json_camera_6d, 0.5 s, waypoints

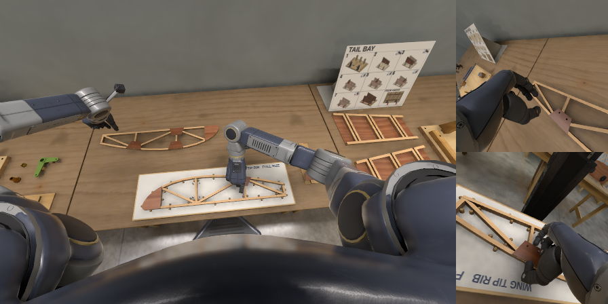R 60 124 711, 14 46 88, -10 89 -45, 22, tips 17 21 107, 17 71 108, 6 44 65, -10 42 58, -21 41 53. L -473 -105 689, 0 45 89, 87 44 -22, 18, tips 15 -30 124, 24 -64 125, 6 -64 125, -9 -40 66, -21 -39 59. Base. Head -6 63. Camera 718, 0 -45 -89
{"right": {"position": [0.060, 0.124, 0.711], "rotation": [0.986, 0.025, -0.165, -0.098, 0.887, -0.451], "gripper": 0.022, "thumb": [0.017, 0.021, 0.107], "index": [0.017, 0.071, 0.108], "middle": [0.006, 0.044, 0.065], "ring": [-0.010, 0.042, 0.058], "little": [-0.021, 0.041, 0.053]}, "left": {"position": [-0.473, -0.105, 0.689], "rotation": [0.495, -0.776, 0.392, 0.869, 0.443, -0.220], "gripper": 0.018, "thumb": [0.015, -0.030, 0.124], "index": [0.024, -0.064, 0.125], "middle": [0.006, -0.064, 0.125], "ring": [-0.009, -0.040, 0.066], "little": [-0.021, -0.039, 0.059]}, "base": [0.000, 0.000, 0.000], "head": [-0.099, 1.099]}

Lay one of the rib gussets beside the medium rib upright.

{"right": {"position": [0.059, 0.124, 0.711], "rotation": [0.988, 0.031, -0.154, -0.098, 0.888, -0.449], "gripper": 0.027, "thumb": [0.016, 0.017, 0.107], "index": [0.016, 0.076, 0.108], "middle": [0.006, 0.044, 0.065], "ring": [-0.010, 0.042, 0.058], "little": [-0.021, 0.041, 0.052]}, "left": {"position": [-0.473, -0.105, 0.689], "rotation": [0.495, -0.775, 0.392, 0.869, 0.443, -0.220], "gripper": 0.019, "thumb": [0.015, -0.030, 0.124], "index": [0.023, -0.064, 0.126], "middle": [0.007, -0.064, 0.125], "ring": [-0.009, -0.040, 0.067], "little": [-0.021, -0.039, 0.060]}, "base": [0.000, 0.000, 0.000], "head": [-0.099, 1.099]}
